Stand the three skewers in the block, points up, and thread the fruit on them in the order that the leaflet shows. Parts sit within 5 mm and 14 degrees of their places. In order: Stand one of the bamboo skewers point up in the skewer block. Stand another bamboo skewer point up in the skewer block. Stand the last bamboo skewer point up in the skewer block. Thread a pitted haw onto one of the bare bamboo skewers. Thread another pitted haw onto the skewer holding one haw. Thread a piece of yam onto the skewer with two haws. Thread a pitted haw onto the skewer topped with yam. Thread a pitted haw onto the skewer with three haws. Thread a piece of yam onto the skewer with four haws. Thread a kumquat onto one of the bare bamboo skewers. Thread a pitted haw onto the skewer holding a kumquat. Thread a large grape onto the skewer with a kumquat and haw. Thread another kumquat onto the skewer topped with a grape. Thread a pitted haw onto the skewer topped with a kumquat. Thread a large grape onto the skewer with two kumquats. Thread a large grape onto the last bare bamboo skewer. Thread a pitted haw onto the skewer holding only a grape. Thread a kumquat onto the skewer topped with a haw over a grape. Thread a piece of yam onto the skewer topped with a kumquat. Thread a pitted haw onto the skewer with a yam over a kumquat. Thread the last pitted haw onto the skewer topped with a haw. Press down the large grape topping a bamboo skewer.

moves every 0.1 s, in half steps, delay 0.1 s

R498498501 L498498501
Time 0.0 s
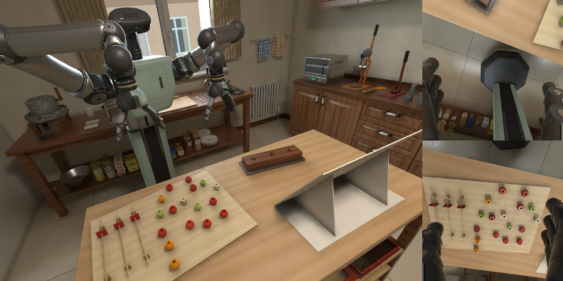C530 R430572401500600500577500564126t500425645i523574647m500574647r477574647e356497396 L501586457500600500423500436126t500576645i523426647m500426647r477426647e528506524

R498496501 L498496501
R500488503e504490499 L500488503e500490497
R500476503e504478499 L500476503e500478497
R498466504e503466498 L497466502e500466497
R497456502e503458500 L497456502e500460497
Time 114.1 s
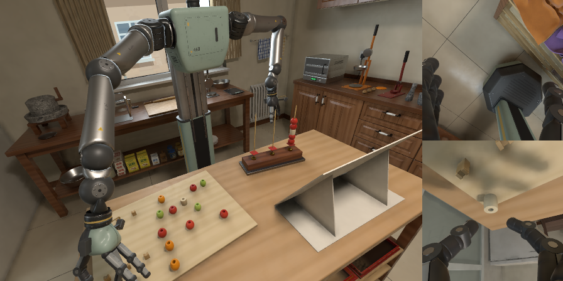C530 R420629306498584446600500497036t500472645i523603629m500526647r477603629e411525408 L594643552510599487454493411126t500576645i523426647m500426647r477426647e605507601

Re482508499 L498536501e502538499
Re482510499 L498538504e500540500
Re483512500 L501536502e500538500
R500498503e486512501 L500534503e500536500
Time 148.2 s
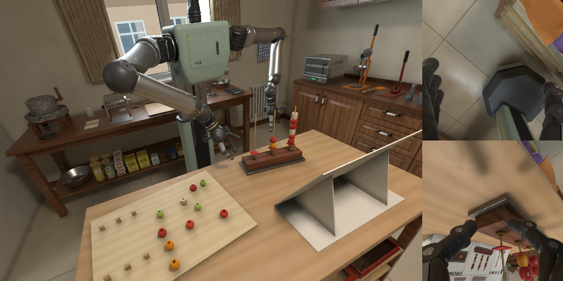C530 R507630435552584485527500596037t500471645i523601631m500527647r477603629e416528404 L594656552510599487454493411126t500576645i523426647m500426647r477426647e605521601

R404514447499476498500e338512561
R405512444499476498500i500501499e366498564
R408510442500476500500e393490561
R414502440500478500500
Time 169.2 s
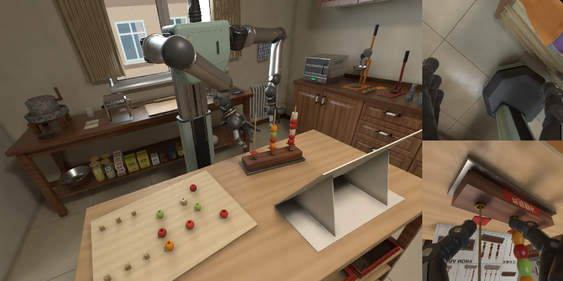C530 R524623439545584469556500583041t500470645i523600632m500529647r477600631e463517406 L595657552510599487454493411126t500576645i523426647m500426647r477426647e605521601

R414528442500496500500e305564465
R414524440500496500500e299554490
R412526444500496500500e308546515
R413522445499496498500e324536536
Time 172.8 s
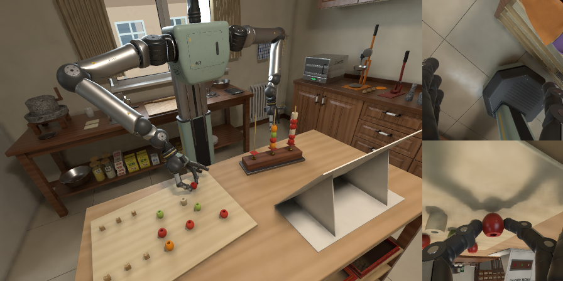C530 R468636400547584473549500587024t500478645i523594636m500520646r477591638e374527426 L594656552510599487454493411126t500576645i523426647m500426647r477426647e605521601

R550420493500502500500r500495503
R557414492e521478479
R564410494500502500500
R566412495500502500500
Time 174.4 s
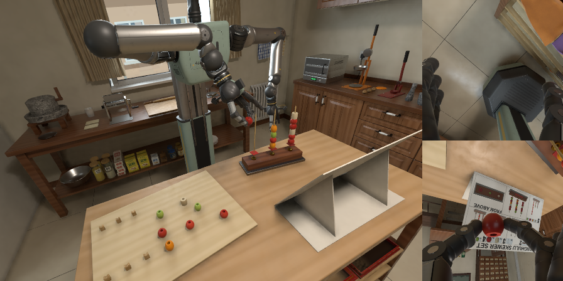C530 R530571411545584469556500583024t500478645i523594636m500520646r477587640e429498403 L595656552510599487454493411126t500576645i523426647m500426647r477426647e605521601

R571484577500502500500e620464512
R569492581500504500500e619452525
R567496582e622450538
R566500580e613452547
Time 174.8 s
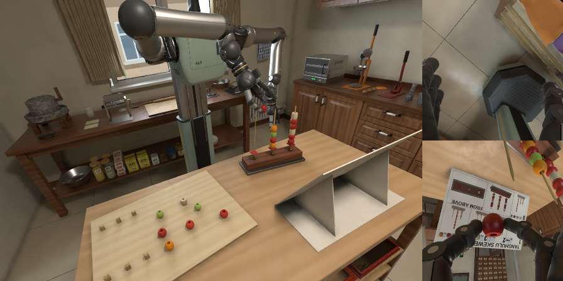C530 R544569426544584468558500581024t500478645i523594636m500520646r477587640e455488408 L595656552510599487454493411126t500576645i523426647m500426647r477426647e605521601

R563500573500500500500e600464549
R557498562e585480546
R538498544
R522498526
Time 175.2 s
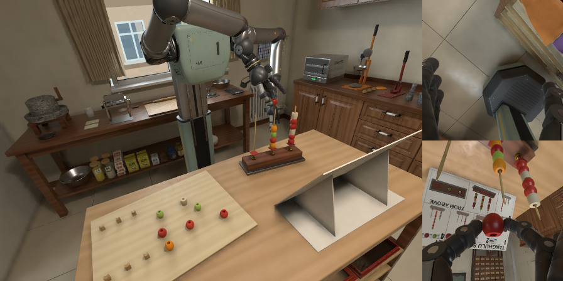C530 R557570440544584468558501581024t500478645i523594636m500520646r477587640e473483418 L595657552510599487454493411126t500576645i523426647m500426647r477426647e605521601

R510498513
hold
hold
hold
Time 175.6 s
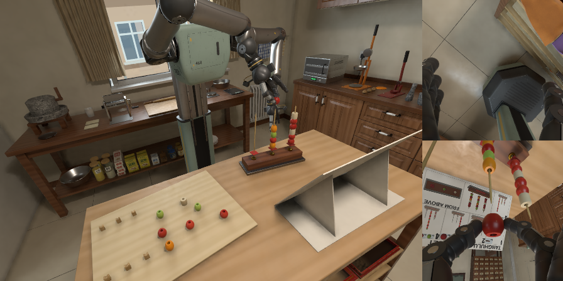C530 R558569441544584468558501581024t500478645i523594636m500520646r477587640e475483419 L594656552510599487454493411126t500576645i523426647m500426647r477426647e605521601

R496508501
R496518501
R496526501
R497526500
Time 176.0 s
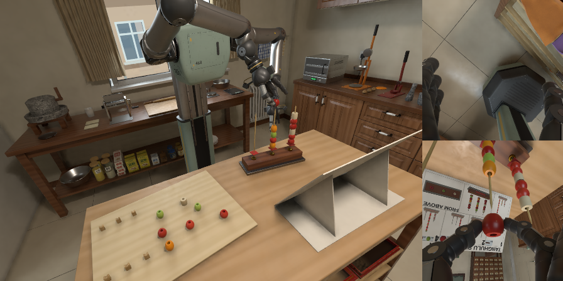C530 R558573441544584468558501581024t500478645i523594636m500520646r477587640e476485418 L595656552510599487454493411126t500576645i523426647m500426647r477426647e605521601

R496528501
R496530501
R496544501
R496558501e516532498
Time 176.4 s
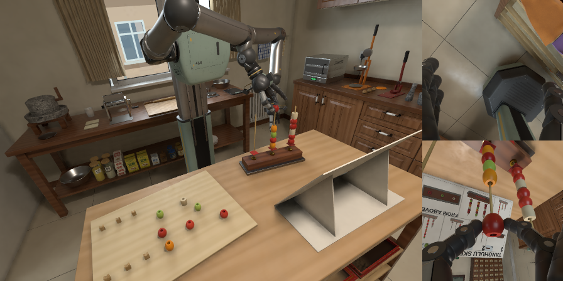C530 R558581441544584468558501581024t500478645i523594636m500520646r477587640e478491417 L595656552510599487454493411126t500576645i523426647m500426647r477426647e605521601

R496560501
R494552499t500503499m500496499
R494538499t500501500m500499500
R497524500t500499500m500501500
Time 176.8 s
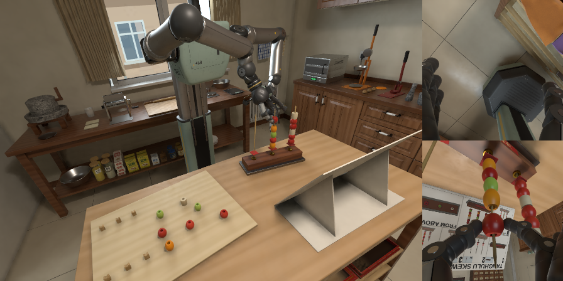C530 R558592441544584468558501581025t500478645i523594636m500521647r477587640e480497417 L595657552510599487454493411126t500576645i523426647m500426647r477426647e605521601

hold
Rt500499500m500501500
Rt500498500
R496498501t500497500m500503500
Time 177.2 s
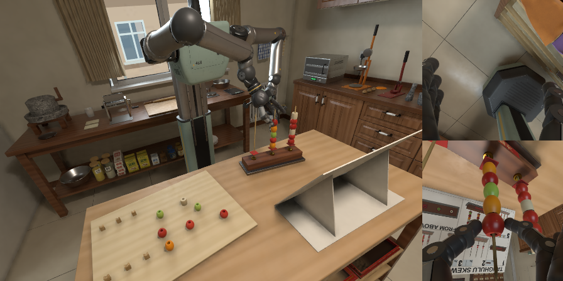C530 R558594441544584468558501581028t500477645i523594636m500522647r477587640e481498417 L595656552510599487454493411126t500576645i523426647m500426647r477426647e605521601

Rt500493500i500503498m500506500r500505497
R496498501i500505496m500506500r500510493
R494488505t500495500i500505496r500511492
R490472507i500504496r500510493
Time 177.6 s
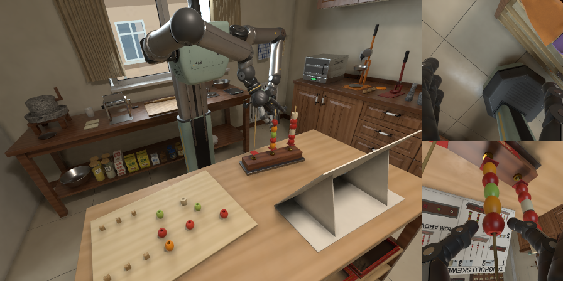C530 R557593441544584468558501581039t500471645i523598634m500528647r477594635e480498417 L595656552510599487454493411126t500576645i523426647m500426647r477426647e605521601

R488448507i500504496r500507495
R482428503t500502500i500504496m500498500r500505496
R474420485t500504499i500504496m500494499r500501499e458444494
R462424463t500501500i500505495m500498500r500501499
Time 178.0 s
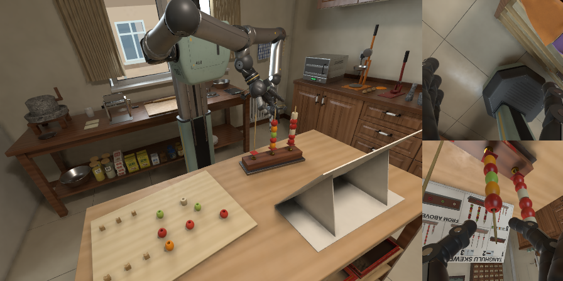C530 R553577439544584468558501582036t500472645i523597634m500526646r477601631e475489416 L595656552510599487454493411126t500576645i523426647m500426647r477426647e605521601

R449438443t500501500r500502498
R438456429
R431474422
R429488423
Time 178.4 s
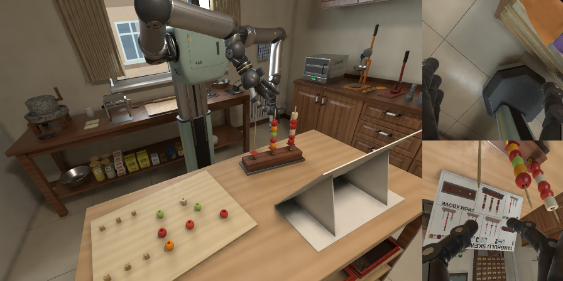C530 R542569426544584468558500581036t500472645i523598634m500526647r477601631e453485409 L594656552510599487454493411126t500576645i523426647m500426647r477426647e605521601

R426502426e396518479
R424514427e392524484
R425522431e396536489
R422532431e395542494
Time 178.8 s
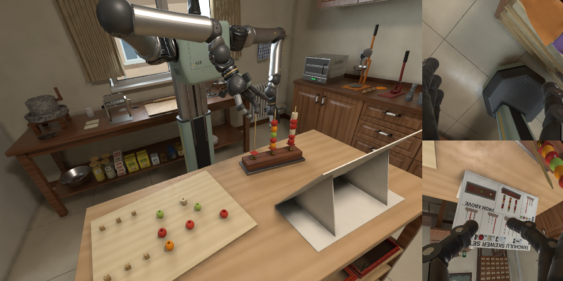C530 R526572410544584468558501582036t500472645i523598634m500526647r477601631e429491405 L595656552510599487454493411126t500576645i523426647m500426647r477426647e605521601

R422538436
R420548440
R424552447
R425556451
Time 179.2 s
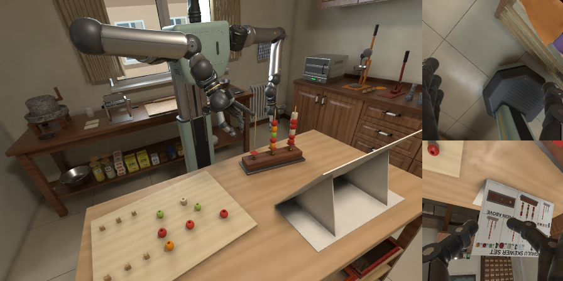C530 R508584395544584468558500582036t500472645i523598633m500526647r477601631e408501407 L594656552510599487454493411126t500576645i523426647m500426647r477426647e605521601

R425560454
R427564460e432536526
R431570465
R432572466
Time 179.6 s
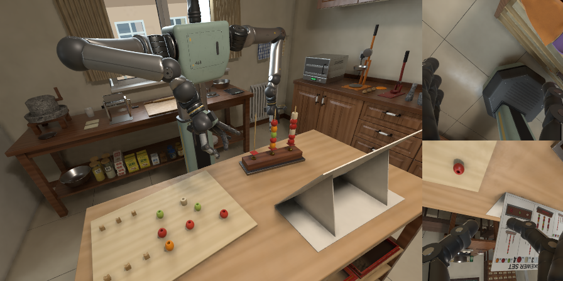C530 R495596387544584468558501581036t500472645i523598633m500526647r477601631e392510412 L594656552510599487454493411126t500576645i523426647m500426647r477426647e605521601

R431574472
R431576475
R432578476
R433578478
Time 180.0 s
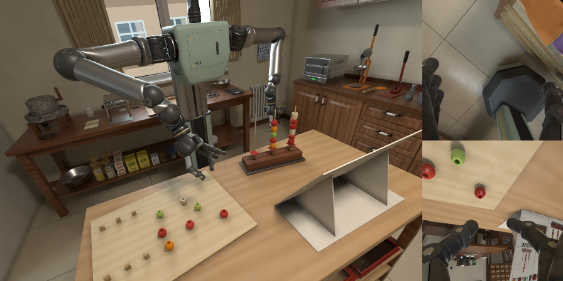C530 R480613381544584468558500581036t500472645i523598633m500526647r477601631e382518418 L594656552510599487454493411126t500576645i523426647m500426647r477426647e605521601

R440570483
R445560487
R460544493
R474528495
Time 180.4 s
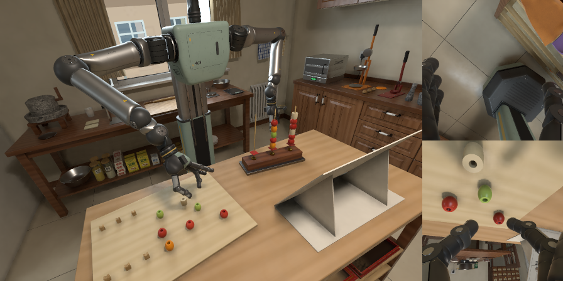C530 R469627378544584468558500581036t500472645i523598633m500526647r477601631e379522422 L594656552510599487454493411126t500576645i523426647m500426647r477426647e605521601

R490510497
hold
hold
R498498501
R500500500
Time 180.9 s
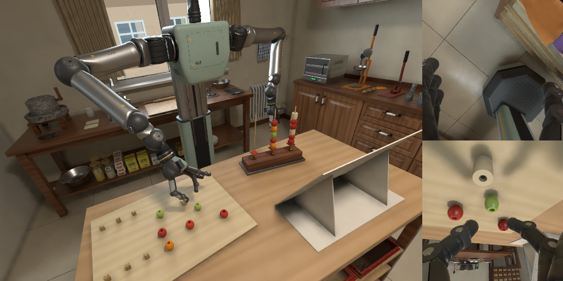C530 R468628377544584468558500581036t500472645i523598633m500526647r477601631e378522422 L594656552510599487454493411126t500576645i523426647m500426647r477426647e605521601

R506506495
R516516491
R520536487
R519554488t500501500m500498500r500502498
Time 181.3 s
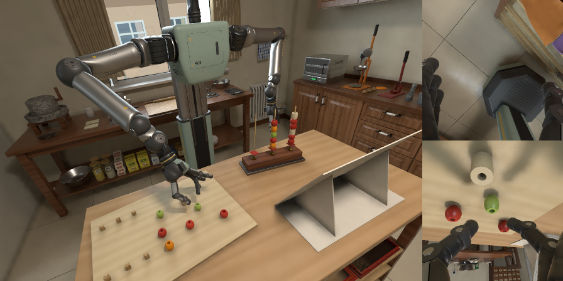C530 R471635375544584468558500581036t500472645i523598633m500526647r477601631e383524418 L594656552510599487454493411126t500576645i523426647m500426647r477426647e605521601

R510548493t500505500m500495500
R502532499m500495500
R498516501t500505500m500495500
Rt500505500m500495500
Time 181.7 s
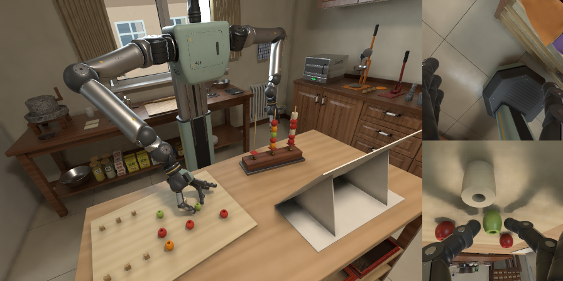C530 R472641374544584468558500581027t500476645i523598633m500521647r477600631e388527415 L594656552510599487454493411126t500576645i523426647m500426647r477426647e605521601

Rt500505500m500495500
Rt500501500m500499500
Rt500503499i500504497m500494498r500501499
Ri500501499m500493497r500498502
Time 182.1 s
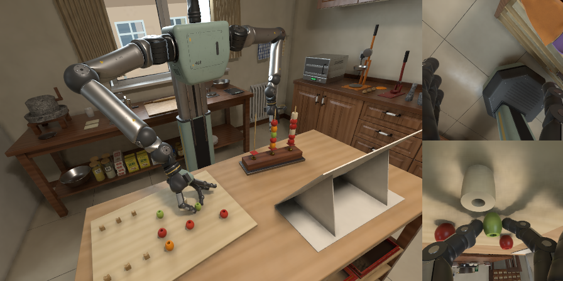C530 R472641374544584468558500581022t500479645i523599633m500519647r477600632e388527415 L594656552510599487454493411126t500576645i523426647m500426647r477426647e605521601

Rt500505499i500498501m500492498r500496503
R500496503i500496503r500496503
R502486503i500494505
R505474504i500493505m500494498r500495503
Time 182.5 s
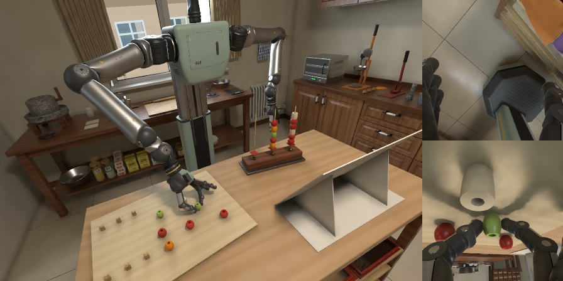C530 R472640374544584468558500581021t500479645i523596635m500518647r477595635e388527416 L594656552510599487454493411126t500576645i523426647m500426647r477426647e605521601

R519452505i500495504r500495503
R534434509i500499501r500495503
R550422513i500499500r500495503
R559414515i500502499
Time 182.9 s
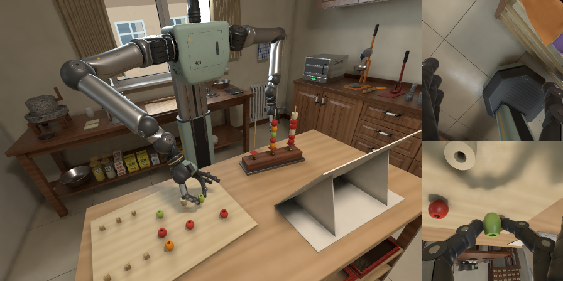C530 R479627376544584468558500581020t500479645i523591638m500518647r477589639e387523416 L594656552510599487454493411126t500576645i523426647m500426647r477426647e605521601

R565418519
R567420522i500498501e540470477
R569422525i500498501
R569424528
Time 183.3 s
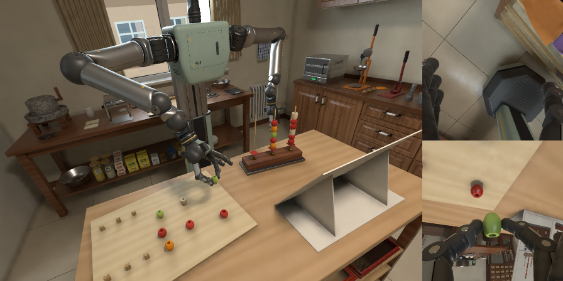C530 R496608381544584468558501581020t500479645i523590639m500518647r477587640e393517411 L594656552510599487454493411126t500576645i523426647m500426647r477426647e605521601

R570428532i500498501
R572430536
R573434540i500497502e573460474
R573436543
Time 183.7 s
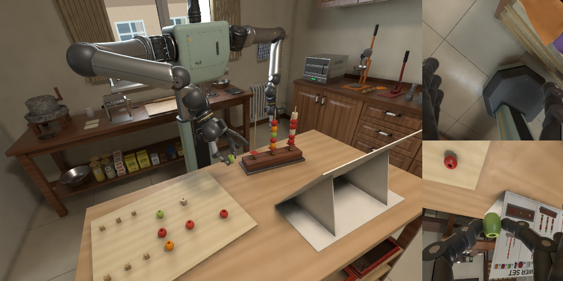C530 R512593389544584468558500581020t500479645i523588640m500518647r477587640e407510406 L594656552510599487454493411126t500576645i523426647m500426647r477426647e605521601

R573440547
R574446552
R574450557
R570454560e596460497
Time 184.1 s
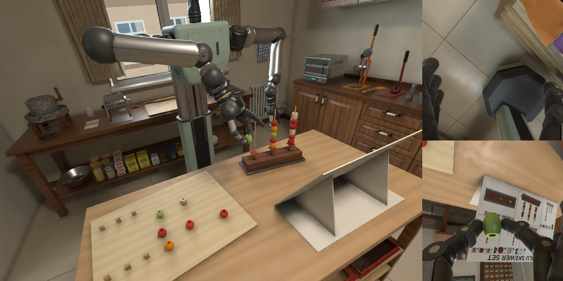C530 R526583399544584468558501581020t500479645i523587641m500518647r477587640e425503403 L595656552510599487454493411126t500576645i523426647m500426647r477426647e605521601

R571460567e601460504
R567464572e601462511
R564470577
R562472581
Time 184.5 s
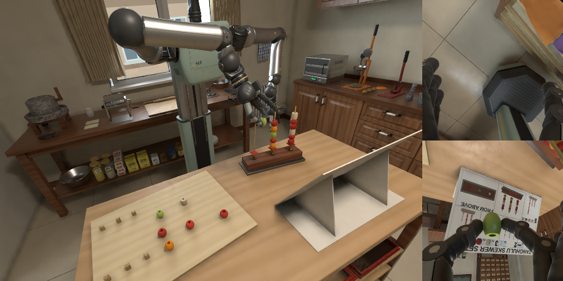C530 R542575414544584468558501581020t500479645i523587641m500518647r477587640e446494405 L595656552510599487454493411126t500576645i523426647m500426647r477426647e605521601

R558476586
R552480589e595472536
R545482586e589454548
R538484577e576454550
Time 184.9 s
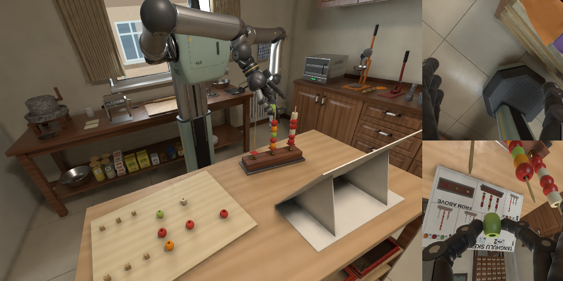C530 R554571432544584468558501581020t500479645i523587641m500518647r477587640e467487413 L595656552510599487454493411126t500576645i523426647m500426647r477426647e605521601

R527488555e553476537
R514492535
R504494515
hold
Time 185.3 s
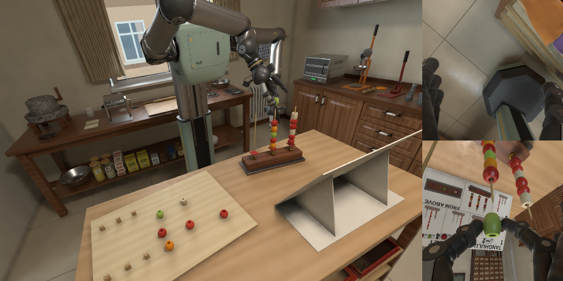C530 R558569441544584468558501581020t500479645i523587641m500518647r477587640e475483419 L595656552510599487454493411126t500576645i523426647m500426647r477426647e605521601

hold
hold
R498510501
R501520502
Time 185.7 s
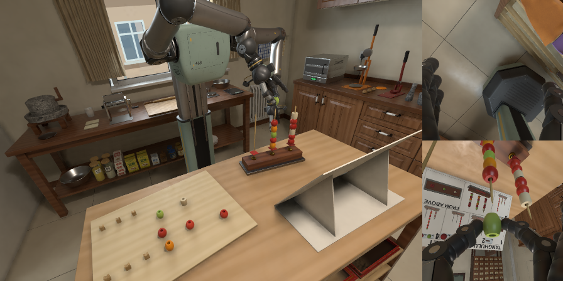C530 R558570441544584468558501581020t500479645i523587641m500518647r477587640e475484418 L595656552510599487454493411126t500576645i523426647m500426647r477426647e605521601

R500526500
R497530500
R496534498
R495536494
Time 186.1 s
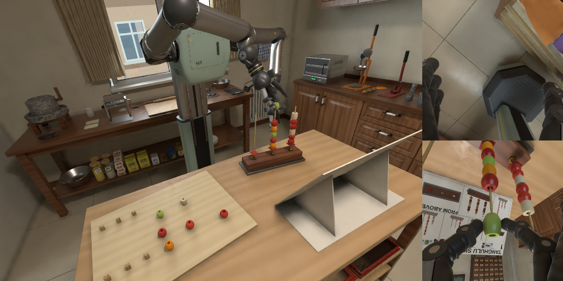C530 R559578440544584468558501581020t500479645i523587641m500518647r477587640e477488418 L595656552510599487454493411126t500576645i523426647m500426647r477426647e605521601

R496540491
R497542490
R498534494e505518496
R496522498
